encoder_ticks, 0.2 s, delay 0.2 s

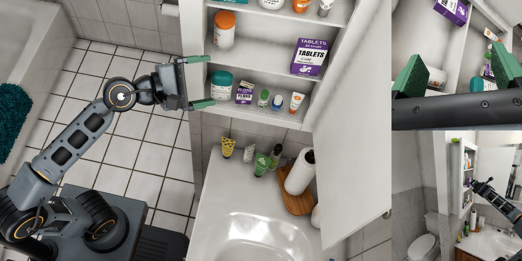R joints 34 -26 99 -51 37 -89, 323 -280 1565, 47 -87 -13, -69 -27 -67, 85. Torso joints 594. Camera -150 -389 2271, 44 13 -89, 23 -97 -2
2429,1757,3172,1465,2469,1035,85,594

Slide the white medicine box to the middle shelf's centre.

2534,1840,3136,1324,2216,779,75,594
